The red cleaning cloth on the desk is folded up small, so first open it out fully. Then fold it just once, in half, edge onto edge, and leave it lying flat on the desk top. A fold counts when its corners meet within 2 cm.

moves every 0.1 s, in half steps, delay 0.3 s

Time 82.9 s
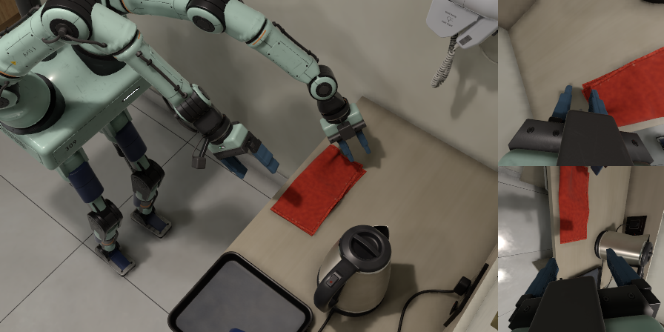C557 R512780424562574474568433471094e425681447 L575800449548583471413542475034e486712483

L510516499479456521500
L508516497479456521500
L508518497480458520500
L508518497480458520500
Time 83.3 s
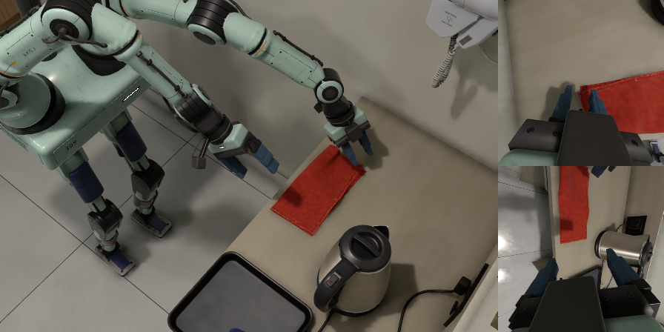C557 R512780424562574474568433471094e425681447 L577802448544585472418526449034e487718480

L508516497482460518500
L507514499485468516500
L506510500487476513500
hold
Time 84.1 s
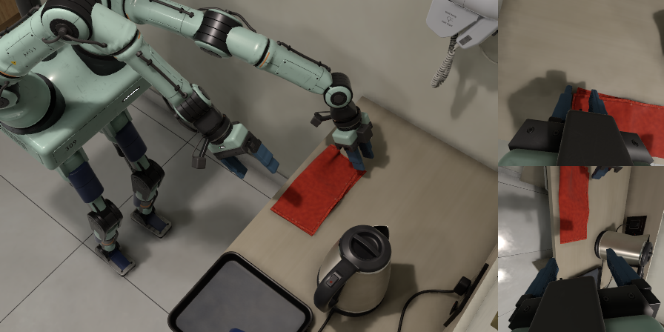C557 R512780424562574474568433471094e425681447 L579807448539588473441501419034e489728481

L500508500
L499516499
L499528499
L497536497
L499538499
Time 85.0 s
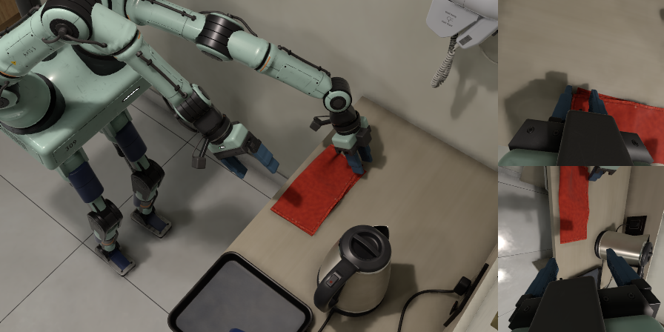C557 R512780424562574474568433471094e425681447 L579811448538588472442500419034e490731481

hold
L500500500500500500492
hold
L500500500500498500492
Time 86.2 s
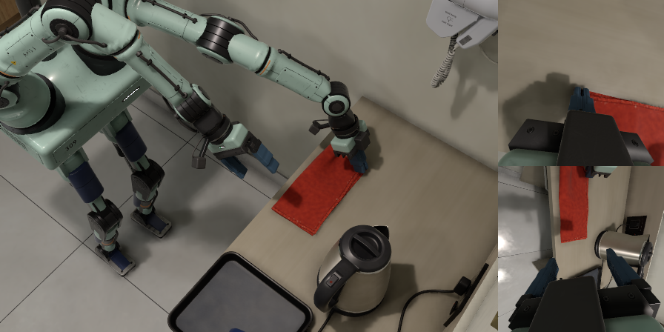C557 R512780424562574474568433471094e425681447 L579814447538588472442500419004e490733481

hold
L503496500
L506492497
L513492493
L516496487
L517500486
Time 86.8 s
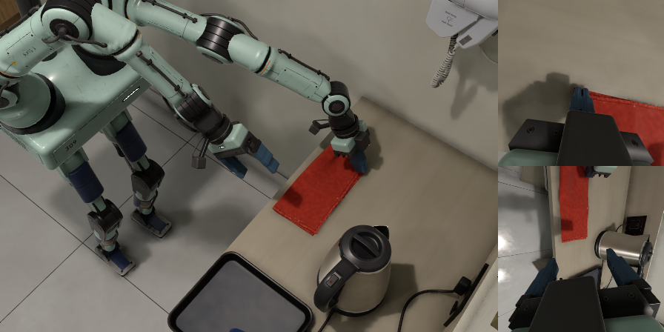C557 R512780424562574474568433471094e425681447 L579814447538588472442500419002e490733481

L515502484
hold
hold
hold
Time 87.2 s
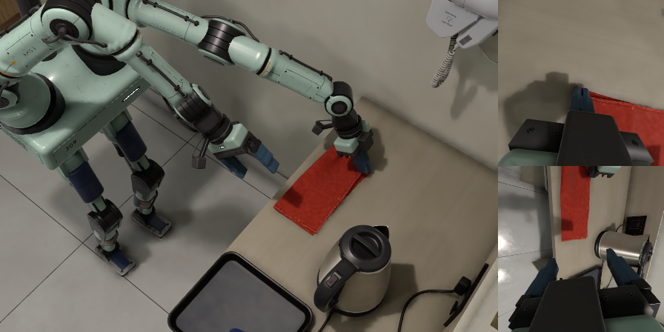C557 R512780424562574474568433471094e425681447 L581813446538588472442500419002e491737483

hold
hold
L499492499
L497482500
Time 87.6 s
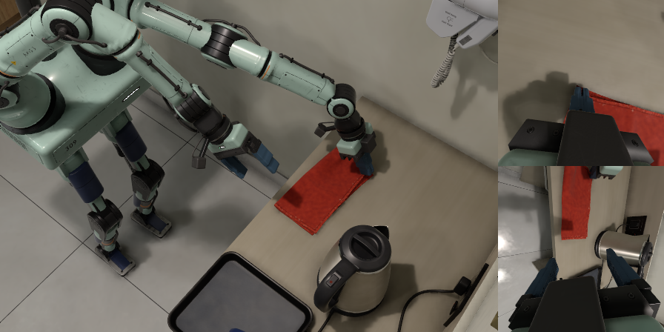C557 R512780424562574474568433471094e425681447 L582813445538588472442500419002e492741485

L496464499
L493450499
L493440499
L490436496
L490438496
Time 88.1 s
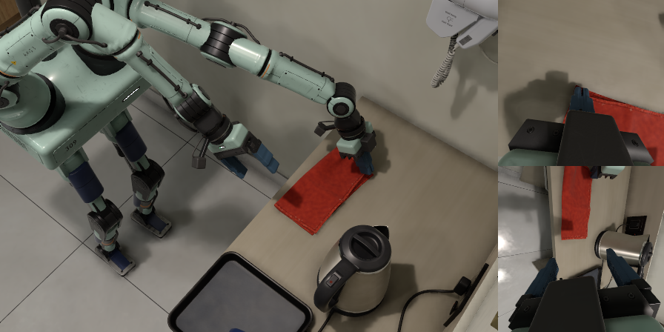C557 R512780424562574474568433471094e425681447 L582811445538588472442500419002e491738484

L490442493e483456483
L491454494
L493468496
L496480496
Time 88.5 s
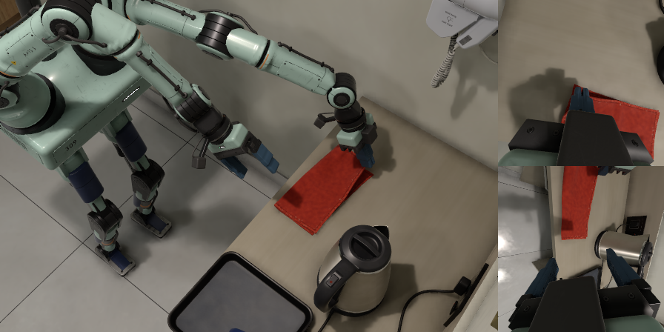C557 R512780424562574474568433471094e425681447 L581802444539588472442500419002e489729481

hold
hold
hold
hold
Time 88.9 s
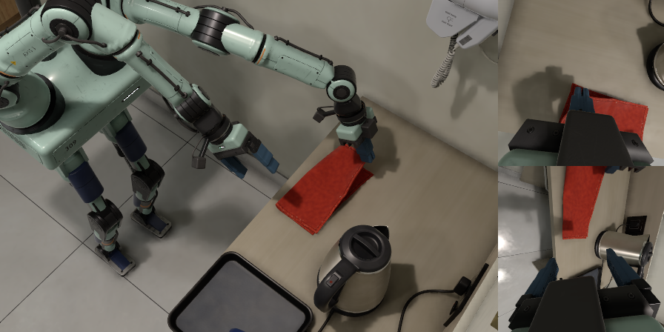C557 R512780424562574474568433471094e425681447 L580796443538588472442500419002e488725479

L504504499
L508510497499500499500
L514524494499500496500
L520534491496500493500
L523542491494500492500
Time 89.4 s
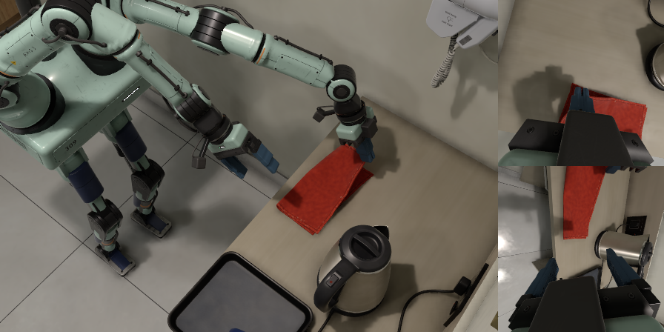C557 R512780424562574474568433471094e425681447 L580796443538588472442500419002e487724479

L524548493493500490500
L520550497
L516552499496500493500
L513550501
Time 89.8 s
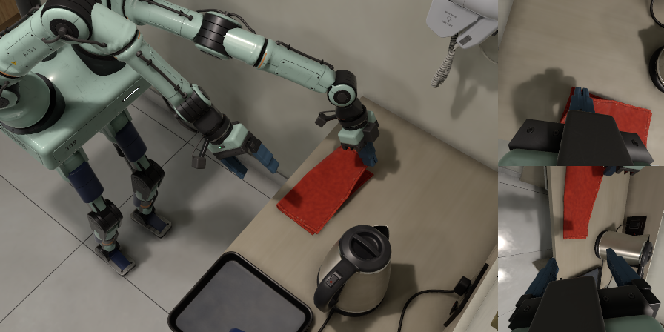C557 R512780424562574474568433471094e425681447 L582800442541587471442500419002e489730481

L508548500497500497500
L507540501
L504530501
L503518500499500499500
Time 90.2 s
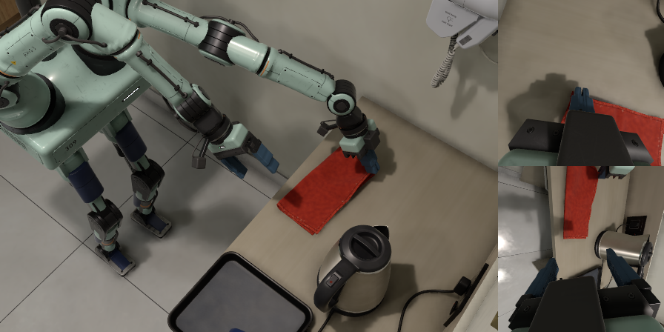C557 R512780424562574474568433471094e425681447 L585806442543585469442500419002e491737483

hold
L500504500
hold
hold
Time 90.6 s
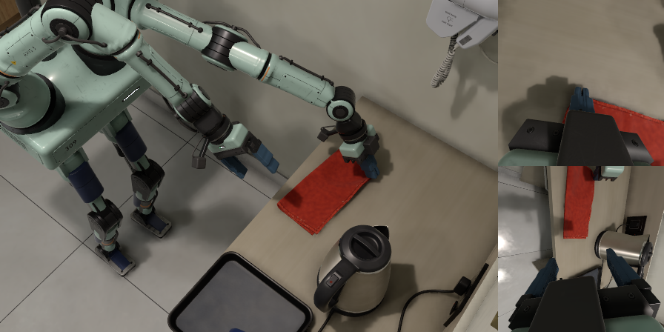C557 R512780424562574474568433471094e425681447 L586813442544584468442500419002e492744485

hold
L500500500500500500540
L500500500500500500540
L500500500500500500534
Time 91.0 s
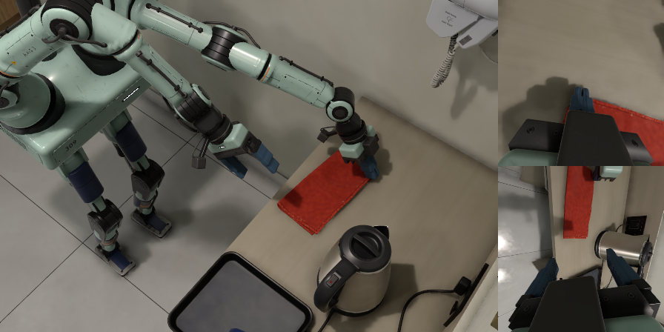C557 R512780424562574474568433471094e425681447 L586813442545584468442500419002e492743485

hold
hold
hold
L500498500
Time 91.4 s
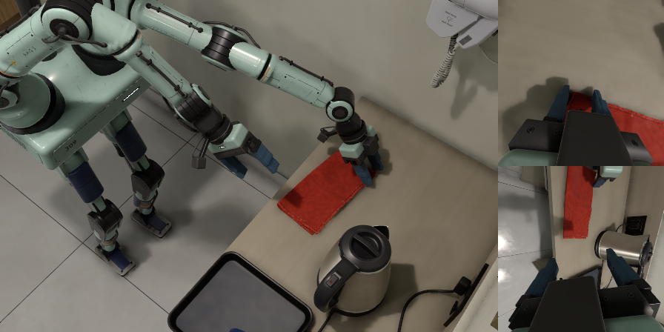C557 R512780424562574474568433471094e425681447 L586813442545584468442500419050e492743485

L501494501
L501488501
L501472501
L501454504
L497436514497500497500
L487426524496500493500
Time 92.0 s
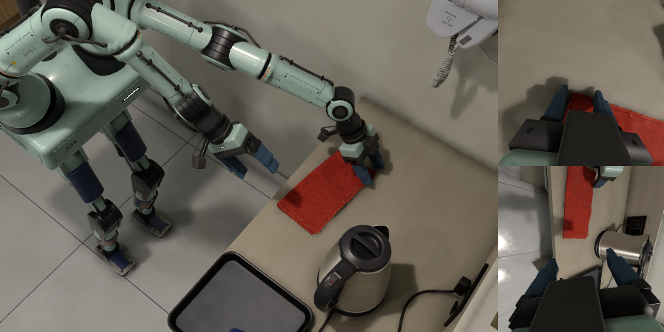C557 R512780424562574474568433471094e425681447 L586813442545584468442500419050e492743485

L480422534494500492500
L466418548491500489500e473344507
L454414567491500489500e473334541
L441414585490500487500e476328581
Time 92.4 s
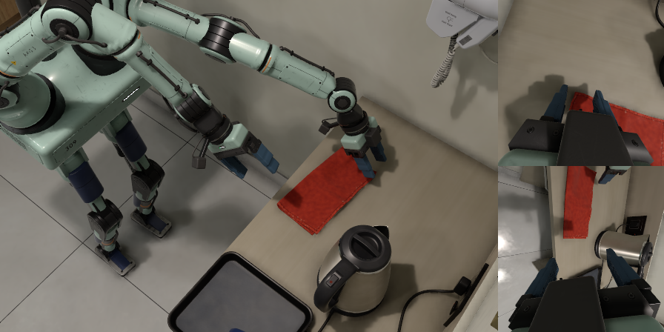C557 R512780424562574474568433471094e425681447 L586806443545583468442500419050e491732483

L428420598490500487500e479338623
L425436598491500489500e484366647
L428452589496502490500
L432464582497502492500
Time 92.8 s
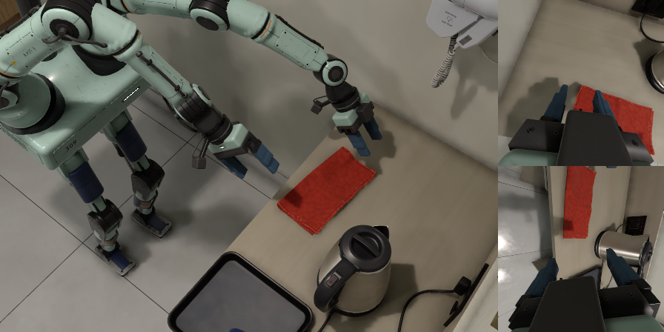C557 R512780424562574474568433471094e425681447 L581791452551578463442500418050e487708487

L442474572497502494500
L451484564497502494500
L465490547
hold
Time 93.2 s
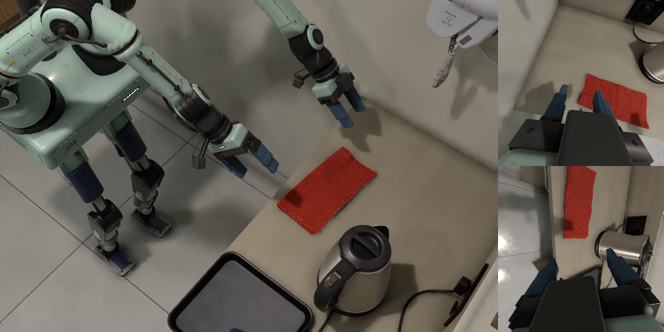C557 R512780424562574474568433471094e425681447 L570782466556573460442500418050e485690509

L493498516
hold
hold
hold
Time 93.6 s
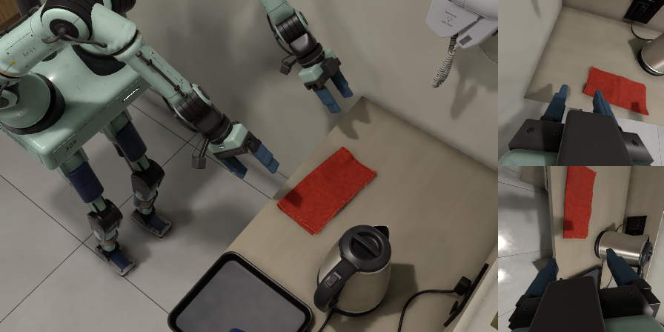C557 R512780424562574474568433471094e425681447 L564780474557571459442500419050e481684513

hold
hold
hold
hold
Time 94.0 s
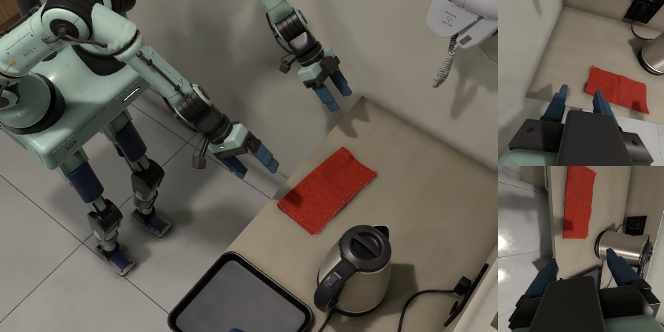C557 R512780424562574474568433471094e425681447 L564780475557571459442500419050e481684514

hold
hold
hold
hold
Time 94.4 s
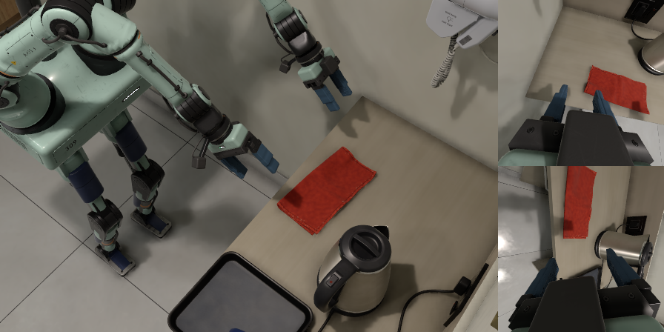C557 R512780424562574474568433471094e425681447 L564780475557571459442500419050e481684514

hold
